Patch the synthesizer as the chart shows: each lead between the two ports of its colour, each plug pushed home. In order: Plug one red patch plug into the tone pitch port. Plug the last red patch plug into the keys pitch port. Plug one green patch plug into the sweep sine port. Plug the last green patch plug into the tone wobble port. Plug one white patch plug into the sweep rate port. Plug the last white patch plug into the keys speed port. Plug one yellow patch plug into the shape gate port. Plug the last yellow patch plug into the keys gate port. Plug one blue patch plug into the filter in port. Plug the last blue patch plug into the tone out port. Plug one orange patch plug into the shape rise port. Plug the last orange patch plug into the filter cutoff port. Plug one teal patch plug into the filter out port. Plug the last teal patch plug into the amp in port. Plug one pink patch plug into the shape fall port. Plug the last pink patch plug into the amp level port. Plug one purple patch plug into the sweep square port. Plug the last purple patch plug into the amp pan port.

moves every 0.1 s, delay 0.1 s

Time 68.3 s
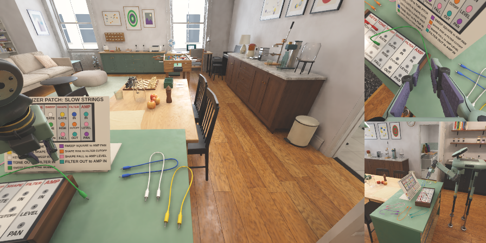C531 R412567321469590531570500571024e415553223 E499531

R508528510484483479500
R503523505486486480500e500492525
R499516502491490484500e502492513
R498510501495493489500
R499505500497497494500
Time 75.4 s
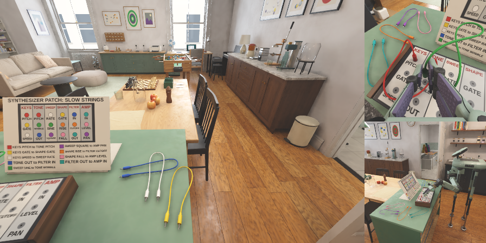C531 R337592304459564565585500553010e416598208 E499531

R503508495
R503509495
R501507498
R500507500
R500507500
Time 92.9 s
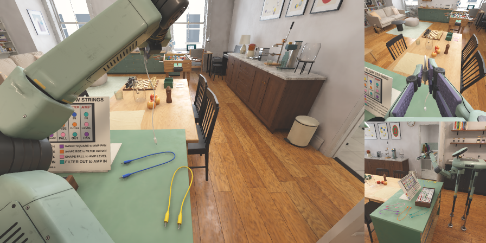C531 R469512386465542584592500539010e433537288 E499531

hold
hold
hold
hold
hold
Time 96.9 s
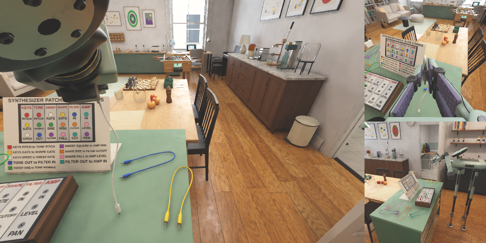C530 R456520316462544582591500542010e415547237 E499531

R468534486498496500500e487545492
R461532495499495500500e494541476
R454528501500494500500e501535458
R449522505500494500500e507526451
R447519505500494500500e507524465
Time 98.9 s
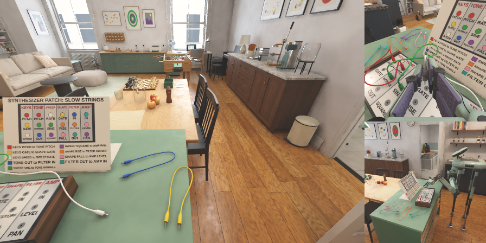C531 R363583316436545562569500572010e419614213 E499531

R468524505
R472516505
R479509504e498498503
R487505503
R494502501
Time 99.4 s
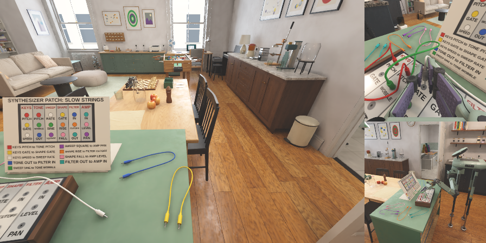C531 R349593319435545561569500573010e420619215 E499531

hold
hold
hold
hold
R502503499
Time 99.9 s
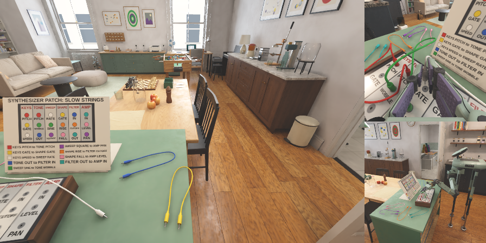C531 R348593319435545561569500573010e420619216 E499531

R505506497
R504508497
R501507498
R500506500
R501506500
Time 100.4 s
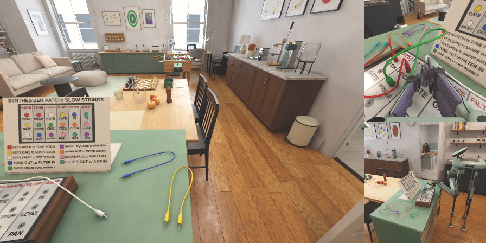C531 R349596318435545561569500573010e422621214 E499531

R502506498
R504505497
R505505496
R505505495
R505505495
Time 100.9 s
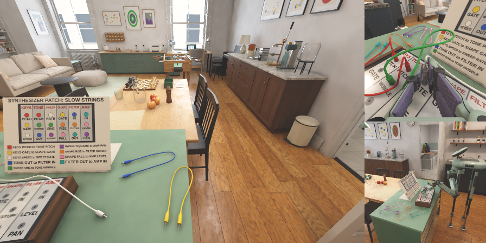C531 R350597317434543562569500573010e423623214 E499531

R504505496
R502505498
R500505500498500498500
R499505501494500494500
R499504501490500489500
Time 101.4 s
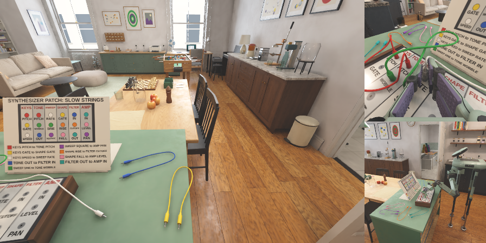C530 R351597316435545561569500573010e424624213 E499531

R499503501488500487500
R499503501489500488500
R500503500492499492500
hold
R501503499499500499500
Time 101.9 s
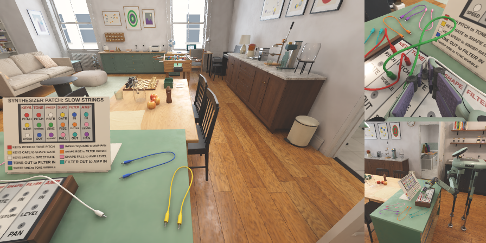C531 R350597317444564553568500573010e416610217 E499531

hold
hold
hold
R502507499
R502510498
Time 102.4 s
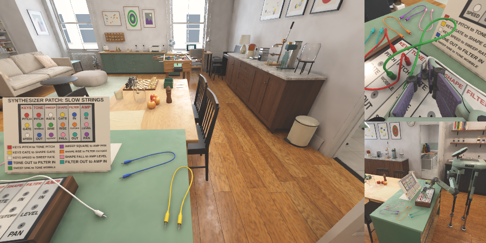C531 R350597317444563553569500573010e416610217 E499531

R502512498
R501513499
R501510500
hold
R501506500
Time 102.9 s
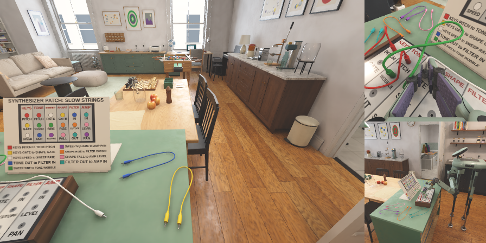C530 R351599316443562554568500573010e417612216 E499531

R501502500
R501501500
hold
hold
hold
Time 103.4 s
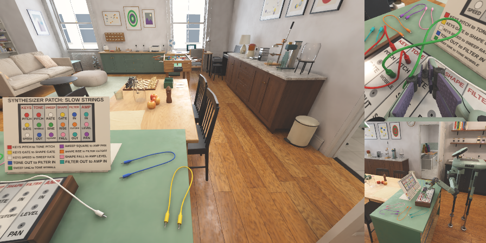C531 R351598316444563553568500573010e417611217 E499531

R500500500500500500500
hold
hold
hold
R500500500500500500514
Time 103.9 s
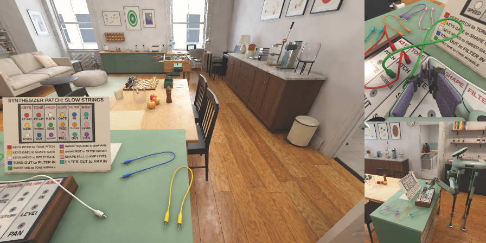C531 R351598316444563553568500573010e417611216 E499531

R500500500500500500513
hold
hold
hold
R502499499
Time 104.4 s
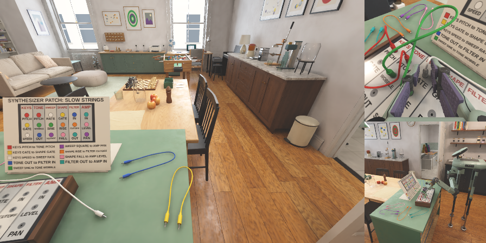C531 R351598316444563553568500573023e417611216 E499531

R504496497499500499500
R508488493498500498500
R512478489497500497500
R517467485496500496500
R522457483495501495500
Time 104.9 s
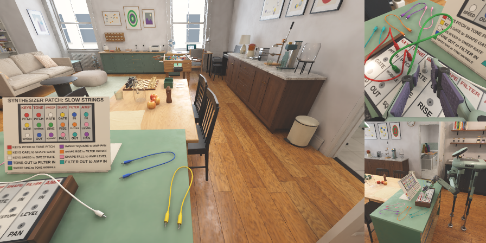C531 R355592312446567551568500573024e416607215 E499531

R528453484495503494500
R532452487496504495500
R537457491497505497500e498462496
R543463494498507498500e502463488
R551469496499507499500e508461480
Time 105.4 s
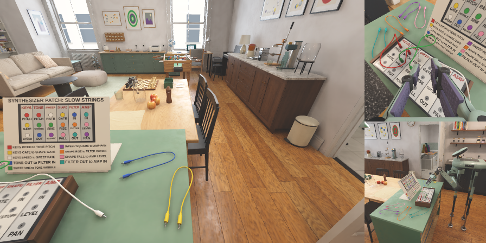C531 R372568305454574549573500568024e413588213 E499531

R554479498499506499500e509469481
R557489499499504498500e507477489
R558498500497502497500e503484497
R558508503496499496500e501484502
R556517505495495494500e502477503
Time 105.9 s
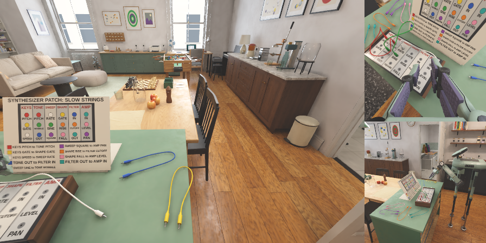C531 R401560304459576550577501563024e417573206 E499531

R552527508493491493500e505465503
R547534511492488492500e509454505
R540541513492486489500e507457514
R534546513491483486500e500469527
R528548512489482482500
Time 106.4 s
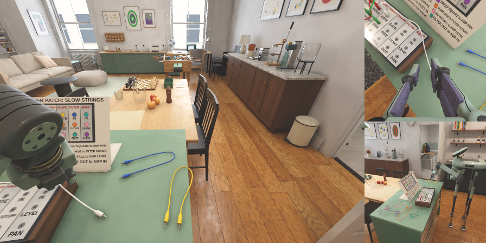C530 R426577309462587531563500578024e419555209 E499531

R522548510487483479500
R516541505488486477500
R511534501489489477500
R507524499492492481500
R504515498494495487500
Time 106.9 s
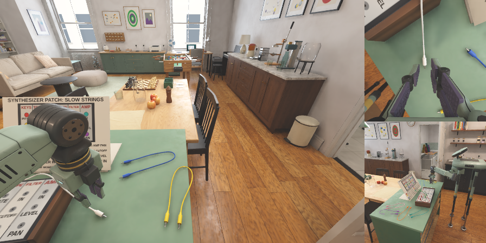C531 R435599312494600503539500592024e415553225 E499531

R501507498497498493500
R500503499499499497500
hold
hold
R496508502
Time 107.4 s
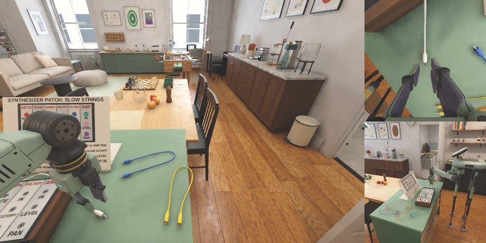C531 R436602312503600499536500593024e413557226 E499531

R492517503500499500500
R490526504
R490528503500499500500
R494524502
R498514500
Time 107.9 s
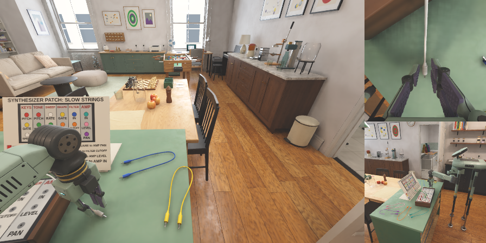C531 R432613313504600498535500594024e412561226 E499531

R500506500
hold
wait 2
R500500499500500500476
hold
R500500500
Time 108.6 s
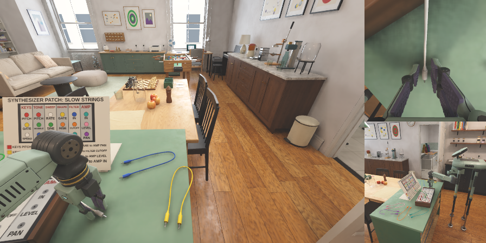C531 R432616313503600499535500594024e412563226 E499531

hold
hold
hold
hold
hold
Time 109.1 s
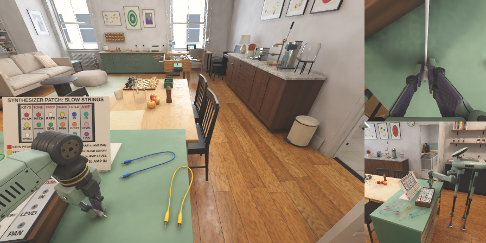C531 R432616313503600499535500594011e412563226 E499531

R500496500
R499489500500500501500
R498478500501501502500
R496465500502502504500
R492453499502503506500
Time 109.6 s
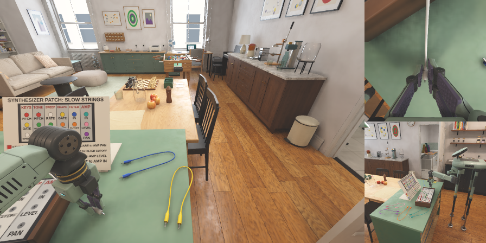C531 R431611313502600499535500594010e412560226 E499531

R489444499503504508500
R485440499505505511500e510475496
R481440498506506513500
R474445497506507514500e506489494
R467452496506508514500e504497492
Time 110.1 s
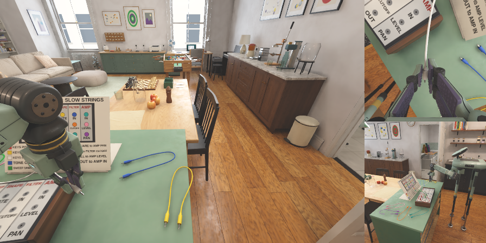C531 R425582313485599508543499590010e417548223 E499531

R457460494506508513500
R449469492506507512500
R444480491506507510500
R439489490506506509500
R436494488506506509500
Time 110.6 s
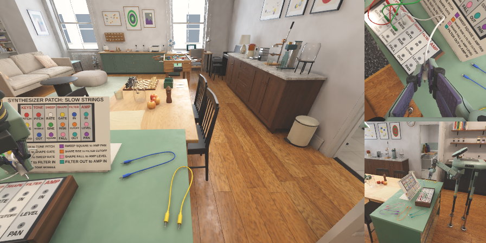C531 R402562310467592522555500583010e419549217 E499531

R437496488506506509500
R437498488506506509500
R438499488506506509500
R436502487507507509500
R436506487508507509500
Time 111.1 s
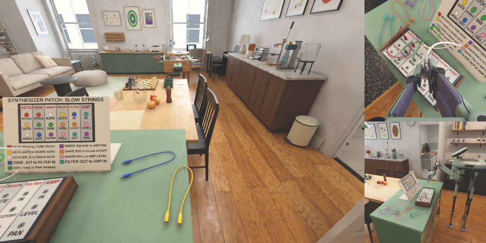C531 R369560304458583536564500576010e418559210 E499531

R437512489509507510500
R439518490510507510500
R446526492509507509500
R452534492509507509500
R460540492508506508500
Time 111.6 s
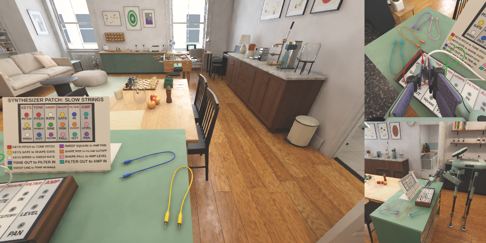C531 R337567298453570554574499567010e415574209 E499531

R470544491507505506500
R482541493504503504500
R490537493503502502500
R497527495
R499518496e504518499
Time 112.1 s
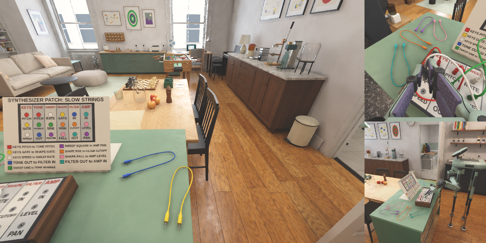C531 R323587294451559564580500560010e416594207 E499531

R500510498e502515503
R501504500e500507503
Re500500500
hold
hold
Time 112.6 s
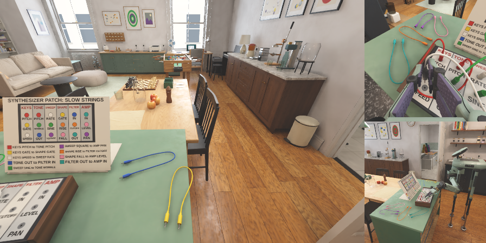C531 R323593293451559565580500560010e417599207 E499531

R501502498
R503504496e502511501
R503505496e503515502
R502506498e502513503
R501506499
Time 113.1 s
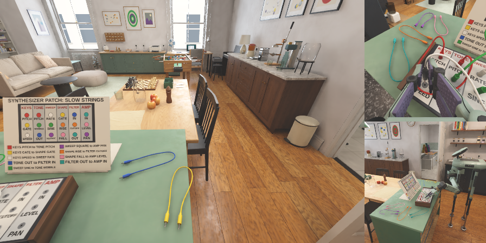C531 R324594292451559565580500560010e418603207 E499531

R501506499
R500506499
R500506499
R502505498
R503504496e502508501
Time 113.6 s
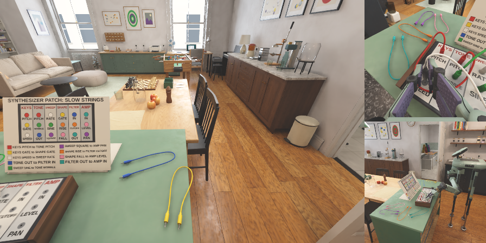C530 R324596291451558565580500560010e419605207 E499531

R504504494499500499500e502511503
R505504493e502509502
R504505494
R503505495
R502505497
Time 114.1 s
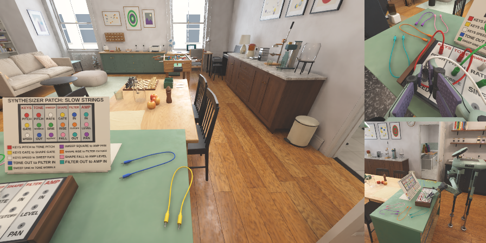C531 R326596289450557565580500560011e420610207 E499531

R501504499
R500504500495500496500e496486499
R499503500492500494500e492476501
R500503500494500495500
hold
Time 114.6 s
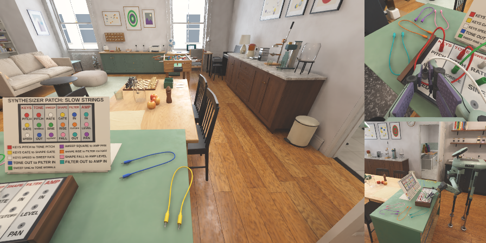C531 R326597289453562562580500560011e418605207 E499531

hold
R501507499
R501510498
R501512498
R500513499
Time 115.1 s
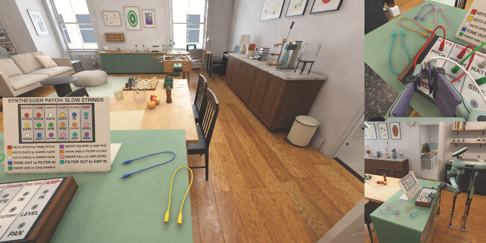C530 R326597289453563562580501560011e418605207 E499531

R500511500
hold
R500505500
R500501500
hold
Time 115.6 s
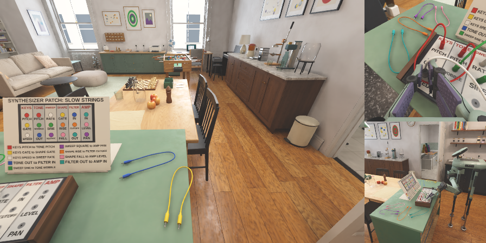C531 R326598289453563562580500560010e419606207 E499531

hold
R501500500499500499514
R501500500499500499513
hold
R500500500
